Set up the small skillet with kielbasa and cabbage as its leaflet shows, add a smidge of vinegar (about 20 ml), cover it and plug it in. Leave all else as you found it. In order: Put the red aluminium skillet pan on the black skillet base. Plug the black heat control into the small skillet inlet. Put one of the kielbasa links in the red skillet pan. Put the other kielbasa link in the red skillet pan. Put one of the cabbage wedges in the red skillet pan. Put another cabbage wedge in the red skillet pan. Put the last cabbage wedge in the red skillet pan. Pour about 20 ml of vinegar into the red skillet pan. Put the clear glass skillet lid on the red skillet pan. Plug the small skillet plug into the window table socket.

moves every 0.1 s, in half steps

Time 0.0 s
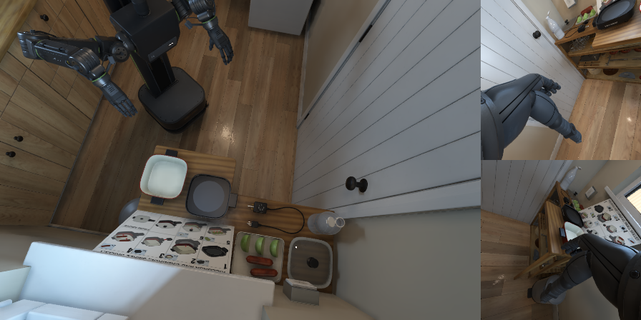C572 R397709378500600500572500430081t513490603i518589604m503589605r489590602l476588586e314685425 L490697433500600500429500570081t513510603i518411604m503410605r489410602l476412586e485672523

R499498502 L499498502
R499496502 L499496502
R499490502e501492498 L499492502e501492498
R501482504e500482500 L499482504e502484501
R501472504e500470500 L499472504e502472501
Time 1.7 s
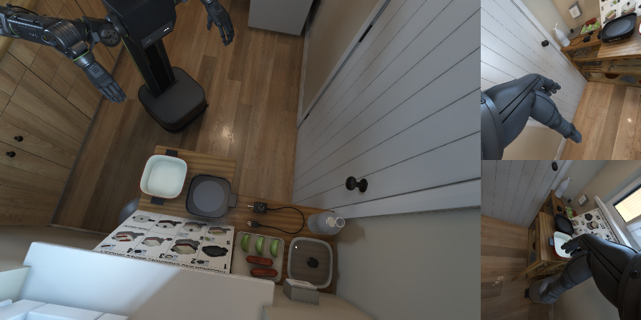C572 R397683377500600500572500430081t513490603i518589604m503589605r489590602l476588586e315659425 L490671433500600500429500570081t513510603i518411604m503410605r489410602l476412586e485646523

R501442504e502444499 L501442504e500446500
R501444504e502444499 L501444504e501446498
R501446502e501446498 L501446502e501446498
R499444502e500444500 L499444502e501446498
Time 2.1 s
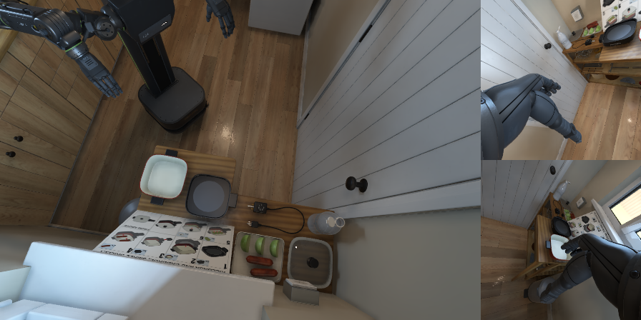C572 R397674378500600500572500430081t513490603i518589604m503589605r489590602l476588586e315650425 L490662433500600500429500570081t513510603i518411604m503410605r489410602l476412586e485637523

R499444502e500444500 L499444504e501446498
R499444504e500444500 L499444504e500446500
R499442504e500444500 L499444504e500446500
R499444504e501446498 L501446504e500446500
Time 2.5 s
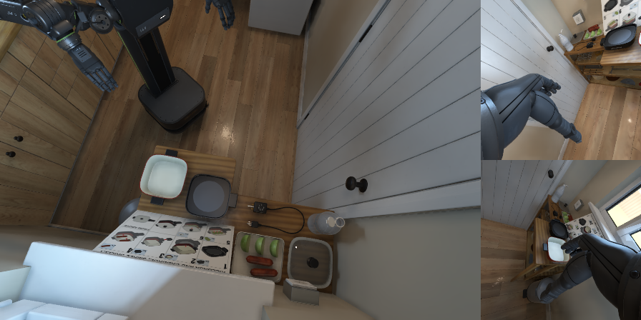C572 R397664377500600500572500430081t513490603i518589604m503589605r489590602l476588586e315641425 L490652433500600500429500570081t513510603i518411604m503410605r489410602l476412586e485628523

R499442504e502444499 L501444504e501446498
R501446504e501446498 L501446504e501446498
R501444504e501444498 L499444502e501446498
R501442504e502444499 L499442504e501444498
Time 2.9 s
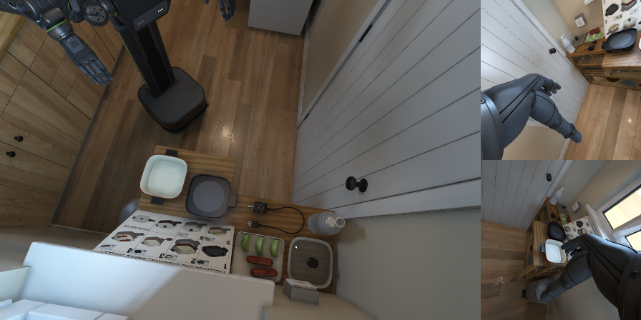C572 R397655378500600500572500430081t513490603i518589604m503589605r489590602l476588586e315632425 L490643433500600500429500570081t513510603i518411604m503410605r489410602l476412586e485619523

R499442502e502444499 L499444504e501444498
R499442502e502444501 L499444504e501446498
R499446504e500446500 L501446504e501448498
R501446504e502446501 L501446502e501448498
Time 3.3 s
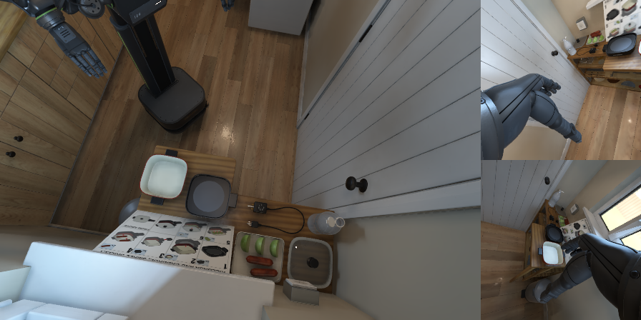C572 R397646377500600500572500430081t513490603i518589604m503589605r489590602l476588586e315623425 L490634433500600500429500570081t513510603i518411604m503410605r489410602l476412586e485610523

R501446504e501446498 L501446504e501448498
R499446504e501446498 L499446504e501446498
R499446504e501446498 L499448504e502446501
R499452504e499448498 L499452504e502446501
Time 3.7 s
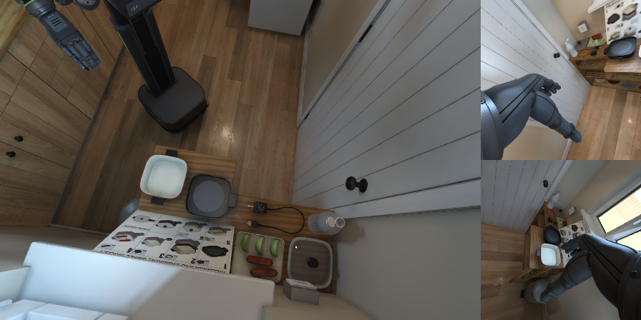C572 R397638377500600500572500430081t513490603i518589604m503589605r489590602l476588586e315614425 L490625433500600500429500570081t513510603i518411604m503410605r489410602l476412586e485601523

R499460504e499452498 L501460504e504452501
R501470502e501464498 L501470504e502464501
R501480502e501478498 L499482502e502480499
L499490502
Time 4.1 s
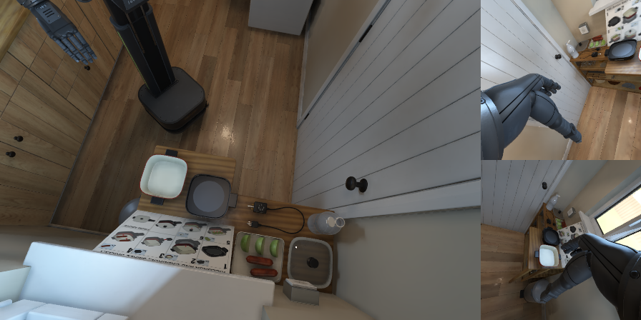C572 R397632377500600500571500430081t513490603i518589604m503589605r489590602l476588586e314608425 L490620433500600500429500570081t513510603i518411604m503410605r489410602l476412586e485595523

R499494504
hold
hold
hold
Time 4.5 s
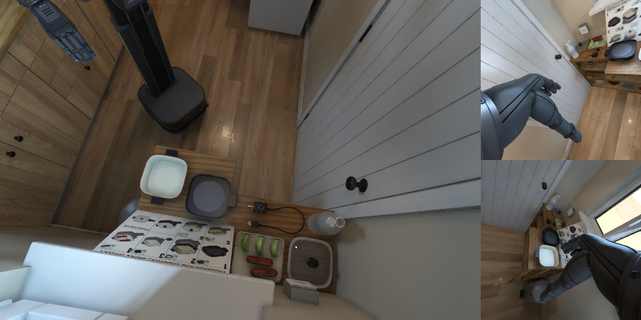C572 R397632377500600500572500430081t513490603i518589604m503589605r489590602l476588586e314608425 L490620433500600500429500570081t513510603i518411604m503410605r489410602l476412586e485594523

hold
hold
B503501497
B508503493
B514506487
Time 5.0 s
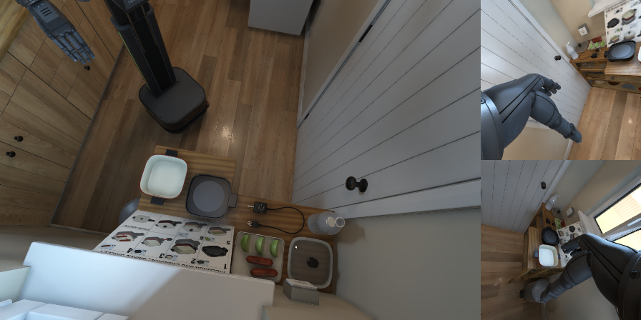C572 R397632377500600500571500429081t513490603i518589604m503589605r489590602l476588586e315607425 L490619431500600500430500571081t513510603i518411604m503410605r489410602l476412586e487594521

B519508482
B525511477
L503500503 B531513472
B536514467
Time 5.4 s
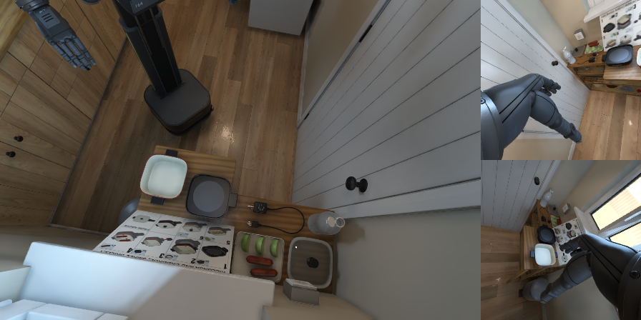C572 R398632372500600500565500424081t513490603i518589604m503589605r489590602l476588586e320607425 L495620419500600500435500576081t513510603i518411604m503410605r489410602l476412586e497594511

B541516463
B545518459
B549519455
B553520451
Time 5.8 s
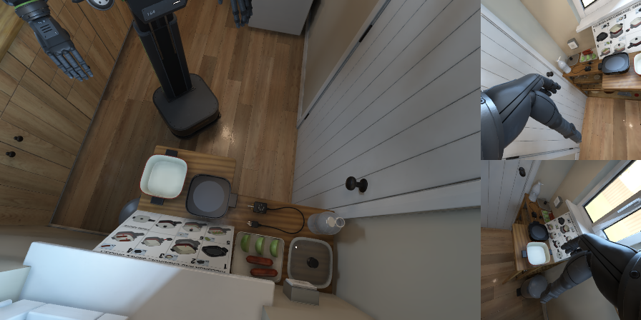C572 R400632363500600500555500417081t513490603i518589604m503589605r489590602l476588586e327607426 L502620398500600500445500583081t513510603i518411604m503410605r489410602l476412586e514594490

B556521448
B559523446
B561523445
B563524443
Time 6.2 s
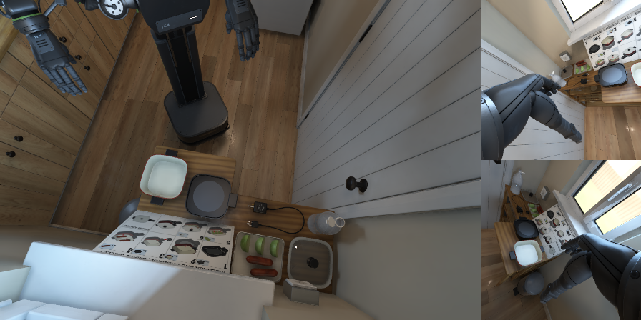C572 R400632351500600500541500409081t513490603i518589604m503589605r489590602l476588586e338607425 L506620370500600500459500591081t513510603i518411604m503410605r489410602l476412586e532594459

B565524441
B565524440
B565524441
B564524442
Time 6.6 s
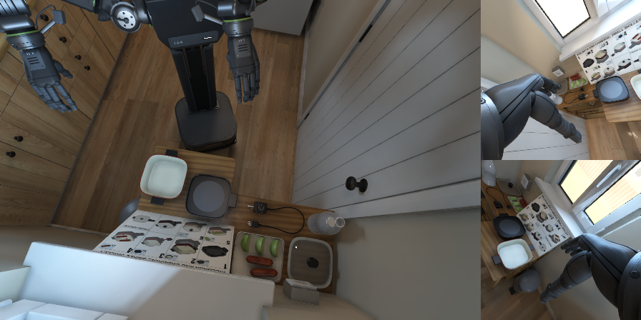C572 R398632339500600500525500403081t513490603i518589604m503589605r489590602l476588586e349608422 L506620339500600500475500597081t513510603i518411604m503410605r489410602l476412586e547594422

B563524442
B562523444
B560523446
B557522448
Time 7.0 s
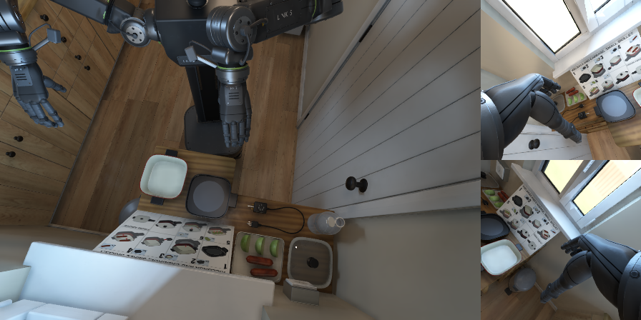C572 R394632327500600500509500400081t513490603i518589604m503589605r489590602l476588586e360608418 L500620310500600500491500600081t513510603i518411604m503410605r489410602l476412586e555594385

B554520451
B550519454
B546518458
B541516462
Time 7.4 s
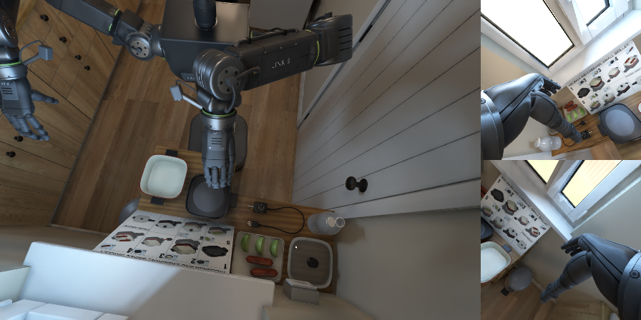C572 R389632319500600500496500400081t513490603i518589604m503589605r489590602l476588586e368608413 L492620287500600500504500600081t513510603i518411604m503410605r489410602l476412586e556594354

B537514466
B532513471
B526511476
B520509481
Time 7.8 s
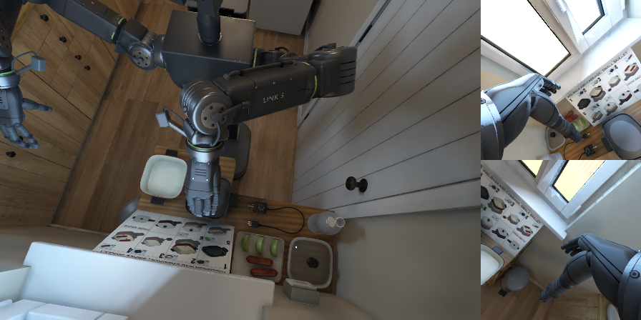C572 R386632314500600500488500401081t513490603i518589604m503589605r489590602l476588586e372608409 L486620274500600500512500599081t513510603i518411604m503410605r489410602l476412586e555594334

B515506486
B509504491
hold
hold
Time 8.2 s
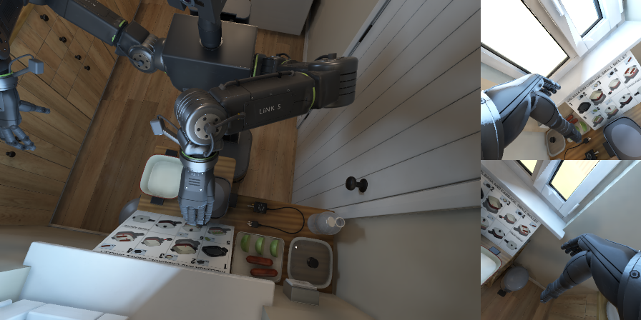C572 R385632313500600500486500401081t513490603i518589604m503589605r489590602l476588586e374608408 L484620271500600500515500599081t513510603i518411604m503410605r489410602l476412586e554594328

hold
hold
hold
hold
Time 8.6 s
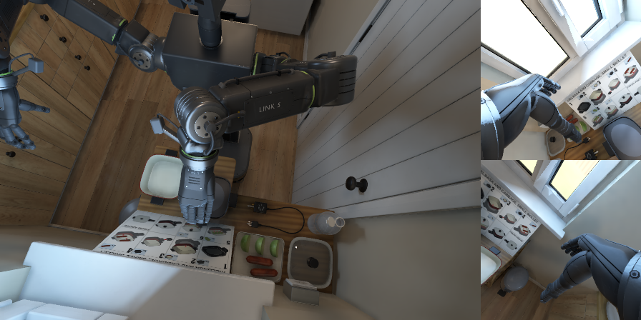C572 R385632313500600500486500401081t513490603i518589604m503589605r489590602l476588586e374608408 L484620271500600500514500599081t513510603i518411604m503410605r489410602l476412586e554594328

hold
hold
hold
R501500504
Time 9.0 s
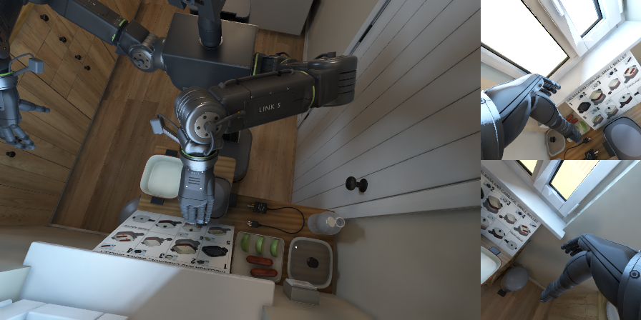C572 R385632313500600500486500401081t513490603i518589604m503589605r489590602l476588586e374608408 L484620271500600500514500599081t513510603i518411604m503410605r489410602l476412586e554594328

R495506503501506496500
R484516506501514490500
R470532511501524482500
R458550518503532474500
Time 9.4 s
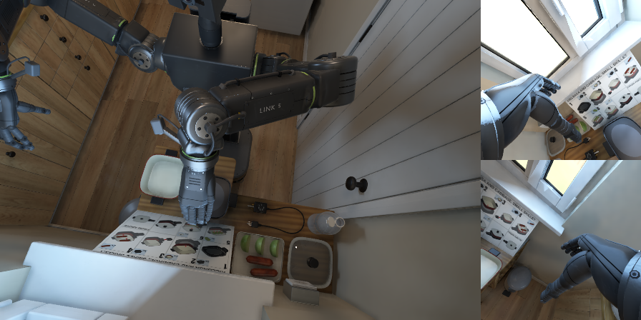C572 R382634314505600500480501402081t513490603i518589604m503589605r489590602l476588586e373609409 L484620271500600500514500599081t513510603i518411604m503410605r489410602l476412586e554594328

R451568520505542466500e471554515
R449588519507550460500e467568514
R455610515511556453500e462580509
R466630510514558448500e462590502
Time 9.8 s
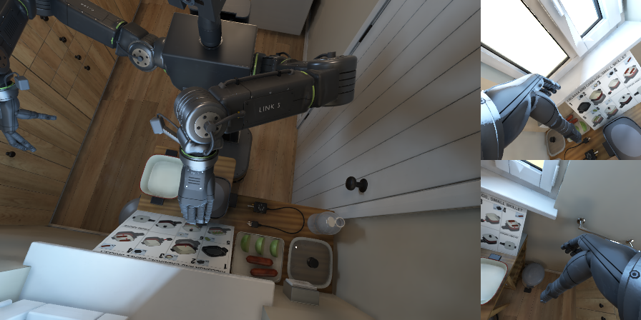C572 R374647317527596499456511411081t513490603i518589604m503589605r489590602l476588586e368620412 L484620271500600500515500599081t513510603i518411604m503410605r489410602l476412586e554594328

R485648502519560445500e461598492
R510660494523560446500e463604478
R537666485529558448500e465608460
R564668476534552451500e468606442
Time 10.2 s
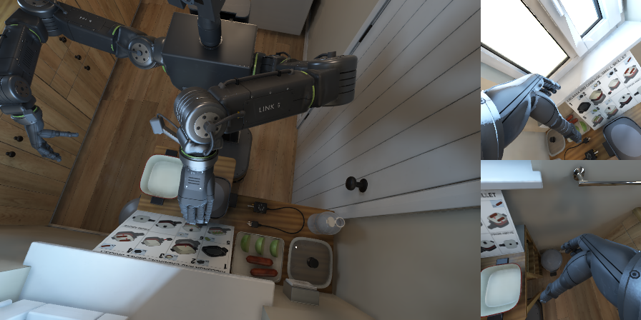C572 R376676315558581495436542436081t513490603i518589604m503589605r489590602l476588586e362636410 L484620271500600500515500599081t513510603i518411604m503410605r489410602l476412586e554594328

R589664470539548457500e475600425
R608654467540542465500e483588410
R622642471541538478500e489574402 Le498500499
R624628477539534488500e495556395
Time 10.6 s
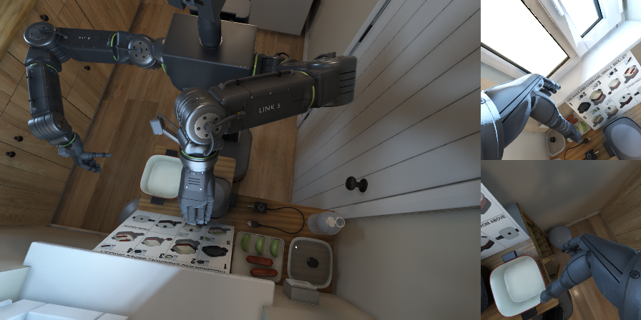C572 R393701310572569497435567464081t513490603i518589604m503590605r489590602l476588586e358651397 L484620271500600500514500599081t513510603i518411604m503410605r489410602l476412586e554594328

R622610485537530500500e502536391
R609600496535528509500e509518389
R590586504530526518500e514502394
R570572510524524525500e518490403
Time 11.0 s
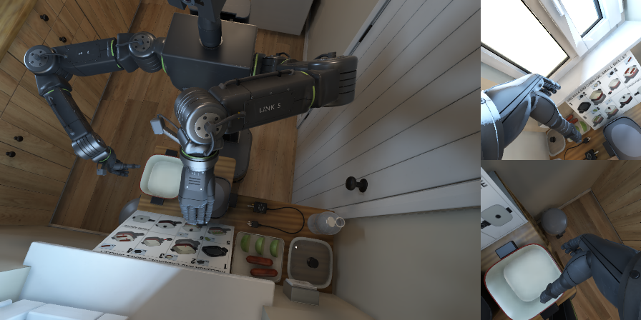C572 R410717309569573499428568487081t513490603i518589604m503590605r489590602l476588586e359656379 L484620271500600500514500599081t513510603i518411604m503410605r489410602l476412586e554594328

R548560513519522528500e519480412
R529548516515520531500e521472423
R512538516511518530500e522470435 Le499500498
R503528513505514528500e520468447
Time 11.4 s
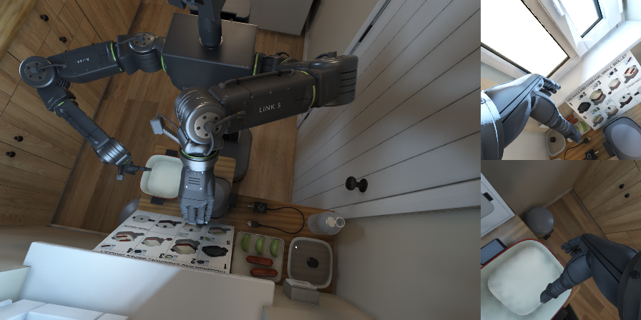C572 R414726311556583498417556502081t513490603i518589604m503590605r489590602l476588586e362652366 L484620271500600500515500599081t513510603i518411604m503410605r489410602l476412586e554594328

R497520512502512523500e517474459
R495512509501508519500e512478470
R497506505e510486480
R499502504
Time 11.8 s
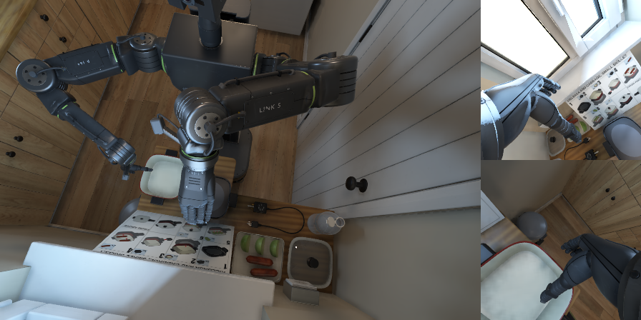C572 R413728312547588497412548506081t513490603i518589604m503590605r489590602l476588586e365648361 L484620271500600500514500599081t513510603i518411604m503410605r489410602l476412586e554594328

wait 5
R503498503
hold
hold
hold
L510514501t500497501i500503501m500503500r500503500l500502501e508496502
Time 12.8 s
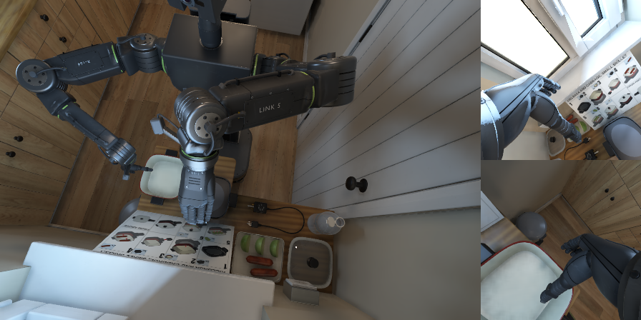C572 R413728312547588497412547506081t513490603i518589604m503590605r489590602l476588586e365648361 L484620271500600500514500599081t513510603i518411604m503410605r489410602l476412586e554595328

L518532501t500492501i500509501m500509500r500509500l500506503e518492511
L532564498t500495501i500505501m500501500r500506500l500504502e530490518
L544590497t500479503i500510502m500506500r500506500l500505502e544502514
L554612498t500497500i500502500l500499500e555516502
